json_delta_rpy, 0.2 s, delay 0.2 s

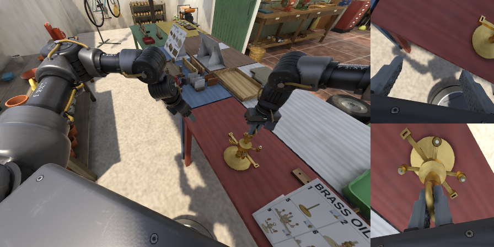R 568 -114 244, 0 0 -100, -35 94 0, 8. L 543 181 273, 42 -25 -87, -51 -86 0, 84. Base. Camera 123 28 714, 62 24 -75, 36 -93 0

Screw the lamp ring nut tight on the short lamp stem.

{"right": {"grip": 0.00}}
